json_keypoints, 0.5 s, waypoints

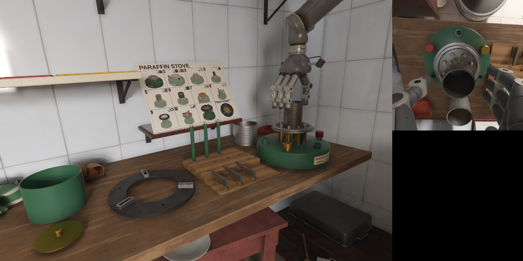R 702 -2 226, -1 2 -100, -35 94 2, 112, tips 0 -68 176, 30 67 178, 0 67 178, -30 67 178. Base. Camera -77 487 355, 96 -12 -25, -14 -99 -6
{"arm": {"points": [703.1, -4.7, 346.0, 725.2, -63.9, 224.6, 679.7, 59.6, 227.5], "thumb": [0.0, -68.0, 176.5], "index": [30.3, 66.9, 178.2], "middle": [0.0, 66.9, 178.1], "ring": [-30.3, 66.9, 178.1]}, "base": [0.0, 0.0, 0.000]}

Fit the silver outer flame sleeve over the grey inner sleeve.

{"arm": {"points": [703.2, -5.5, 388.4, 729.4, -76.2, 266.7, 675.3, 70.3, 270.1], "thumb": [0.0, -79.5, 176.1], "index": [30.3, 77.8, 178.1], "middle": [0.0, 77.8, 178.0], "ring": [-30.3, 77.8, 178.1]}}
